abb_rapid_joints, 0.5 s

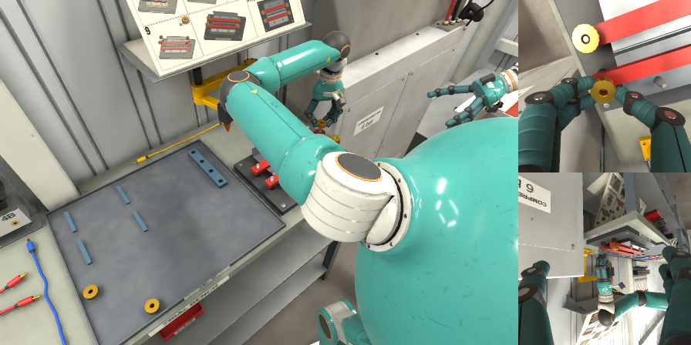R joints 13 59 27 119 110 -80 -138, 398 -284 152, 26 79 -56, -95 31 0, 126, tips 0 -75 146, 12 74 147, -12 74 147. L joints 103 40 -69 90 -94 93 163, 511 32 92, 0 0 -100, -2 100 0, 20, tips 0 19 145, 12 -19 147, -12 -17 146. Torso joints 413. Base. Camera -146 431 683, 64 -20 -74, -29 -96 0
T_ROB_R: MoveAbsJ [13.3,58.5,27.2,119.4,110.4,-80.2,-137.6], vmax, fine, tool0;
T_ROB_R: g_MoveTo 126.1;
T_ROB_R: Set_thumb [0.0,-74.9,145.6];
T_ROB_R: Set_index [11.5,73.7,146.7];
T_ROB_R: Set_middle [-11.5,73.7,146.7];
T_ROB_L: MoveAbsJ [102.5,39.7,-68.6,90.3,-94.0,92.5,163.1], vmax, fine, tool0;
T_ROB_L: g_MoveTo 20.3;
T_ROB_L: Set_thumb [0.0,19.4,145.1];
T_ROB_L: Set_index [11.5,-19.1,146.8];
T_ROB_L: Set_middle [-11.5,-17.0,145.9];
Set_torso [412.9];
Set_base [0.0,0.0,0.0];

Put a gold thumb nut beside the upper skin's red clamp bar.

T_ROB_R: Set_index [11.5,73.6,146.8];
T_ROB_R: Set_middle [-11.5,73.6,146.8];
T_ROB_L: MoveAbsJ [102.4,39.3,-68.7,89.9,-94.3,92.3,163.0], vmax, fine, tool0;
T_ROB_L: g_MoveTo 5.3;
T_ROB_L: Set_thumb [0.0,4.0,139.1];
T_ROB_L: Set_index [11.5,-6.0,142.4];
T_ROB_L: Set_middle [-11.5,-6.1,141.5];
